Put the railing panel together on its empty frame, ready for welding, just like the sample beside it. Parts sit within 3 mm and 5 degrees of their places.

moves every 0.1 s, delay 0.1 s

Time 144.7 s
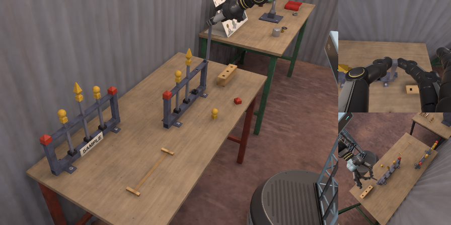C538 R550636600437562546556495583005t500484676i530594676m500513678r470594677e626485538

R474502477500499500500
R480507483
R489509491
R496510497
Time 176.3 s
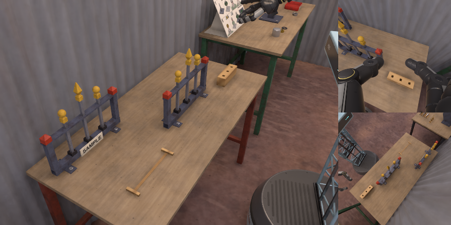C538 R593639622420557516519499598046t500465676i530625657m500534678r470624657e653491569

hold
hold
hold
hold
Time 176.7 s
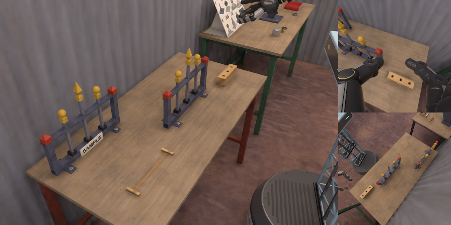C538 R593639622420557516519499598046t500465676i530625657m500534678r470624657e653491569

hold
hold
hold
hold
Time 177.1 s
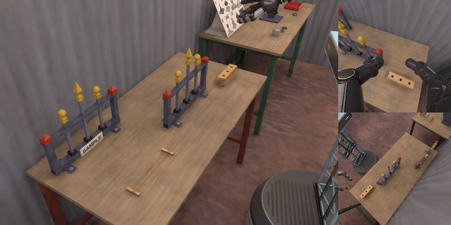C538 R593639622420557516519499598046t500465676i530625657m500534678r470624657e653491569

done
